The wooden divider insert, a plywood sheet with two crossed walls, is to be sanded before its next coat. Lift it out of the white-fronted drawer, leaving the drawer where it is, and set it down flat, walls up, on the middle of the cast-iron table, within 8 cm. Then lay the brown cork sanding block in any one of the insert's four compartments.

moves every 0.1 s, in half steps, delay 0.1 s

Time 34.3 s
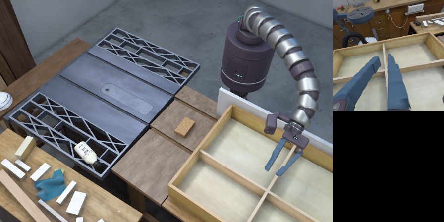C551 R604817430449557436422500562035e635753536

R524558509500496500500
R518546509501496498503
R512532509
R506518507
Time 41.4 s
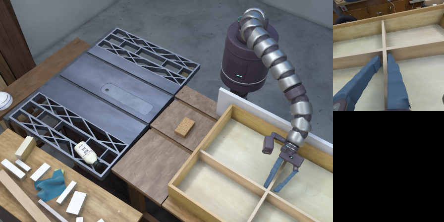C551 R611854430452559435420500560026e635782533

R499516502507500492497
R501508503
R502502501
R502498501
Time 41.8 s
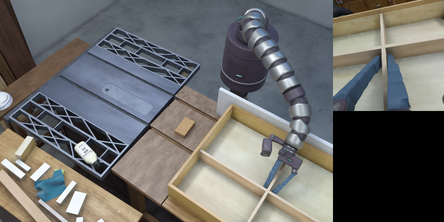C551 R611858430454564438420500560023e634782530

hold
R499494504500500500477
hold
R501496503
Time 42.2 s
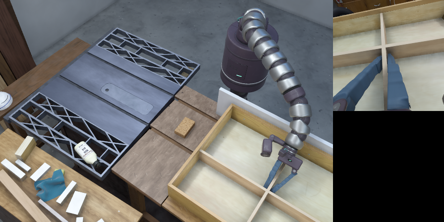C551 R611858429454564438420500560012e634782530

hold
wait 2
R499492504
R499486502
R499474502
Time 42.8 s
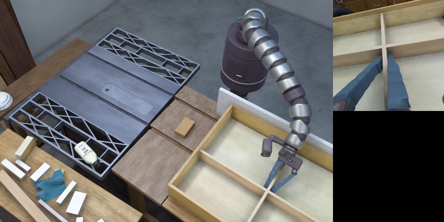C551 R611858429454564438420500560012e634782530

R500460500498500499500
R498440499e497468501
R497430497e500464506
R497424497e499460504
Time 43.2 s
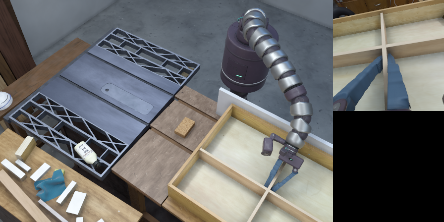C551 R611852429455565439420500560012e634776531

R498414499
R501420498
R499426497
R498444499496500500500
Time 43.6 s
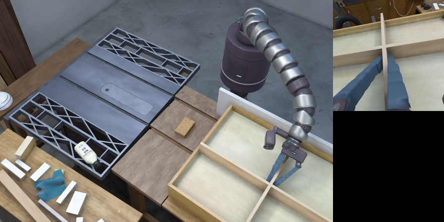C551 R610840429454565439420500560012e634768532

R498458499
R499472504
hold
hold
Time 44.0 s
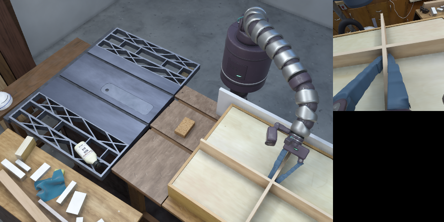C551 R610833428454565439420500560012e634764532

hold
hold
hold
R499482504
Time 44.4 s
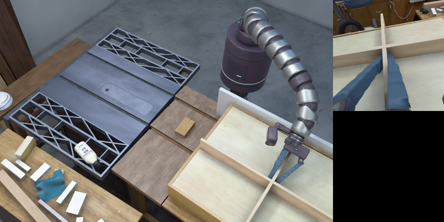C551 R610833428454564439420499560012e635764532

R499474502
R499458502
R499446502
R498430499
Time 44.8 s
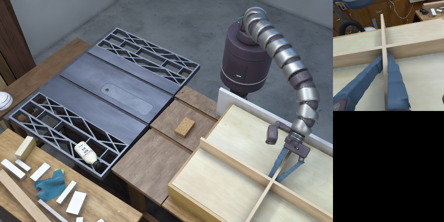C551 R610829428454565439420499560012e635762532

R496422500
R487414499
R477416500492500499500
R457426507496508499500
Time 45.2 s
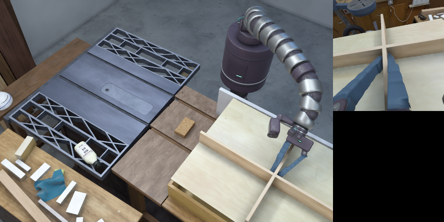C551 R608815427454563438419500559012e634753533

R443444510496510499500
R428460509493508502500
R410474521496512500500
R398476531501518498500
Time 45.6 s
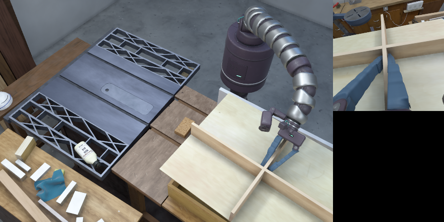C551 R594807428450562440423500564012e629747534

R397486533499520497500
R399492528494514500500
R396488537496514500500
R395488543498518499500
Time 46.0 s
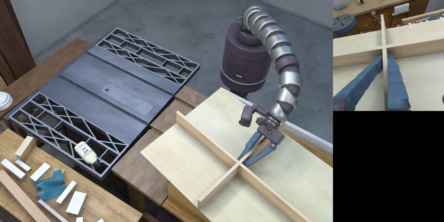C551 R571806434442562447433500574012e619744534

R397486544500520500500
R402486542498518499500
R402488544496512500500
R399486556497516501500
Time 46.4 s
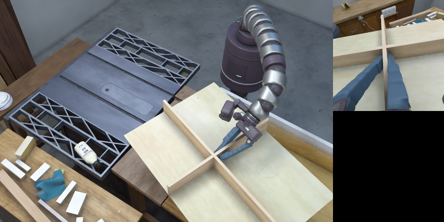C551 R548806442436562455443500582012e609743535

R398482559500520500500
R406490556496520499500
R410488551493514502500
R409484564496514500500
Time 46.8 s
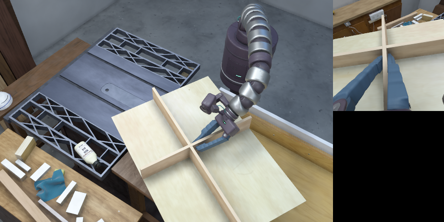C551 R526806454430562465455499589012e598740537

R408488567498516499500
R409488570500520500500
R414488568499522502500
R421488562494514504500
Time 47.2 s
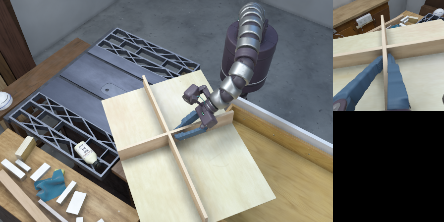C551 R505805469426563475467499594012e587738541

R421488572497514503500
R420486579496516499500
R423488582498520499500
R422486581499522502500
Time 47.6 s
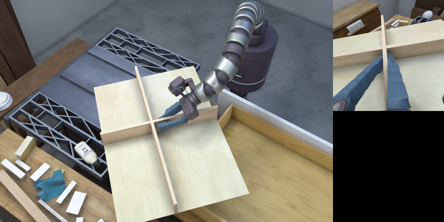C551 R487806484423562482477500597012e577736546

R428490575497516503500
R432488581497512503500
R433486590497516501500
R434484593498522499500
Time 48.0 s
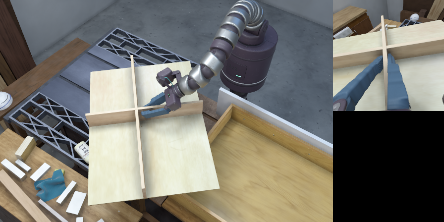C551 R470806502421560491489500599012e567736552

R438492588497522501500
R440490584496514505500
R443486592499514504500
R449488600500520500500
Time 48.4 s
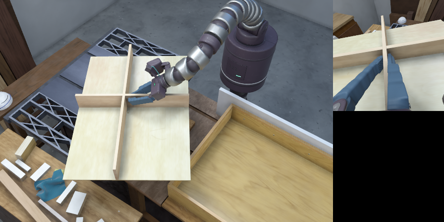C551 R456805521420559502503500600012e558735558

R450488596500522500500
R453488589497518503500
R454490596498514506500
R460488609502520501500
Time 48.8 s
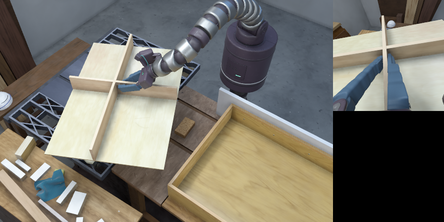C551 R444806542420559513516500599012e549734566

R462488605500524500500
R464498598499520502500
R467504597499516504500
R474518601499516502500
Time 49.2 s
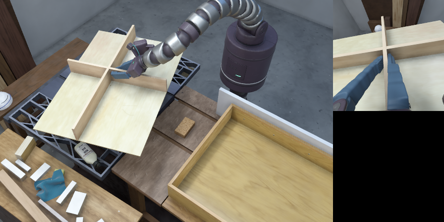C551 R434807565423559525531500595012e541734574

R479526599499518502500
R482536596499520502500
R483540590500518500500
R487548583497514501500
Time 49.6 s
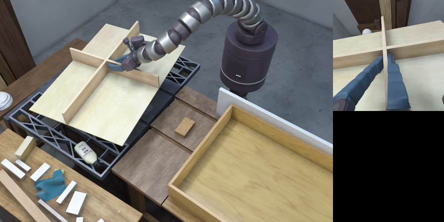C551 R428816588427558536543499590012e533738582

R491552584499512502500
R494554583500516500500
R495560573500516500500
R498564551499508504500
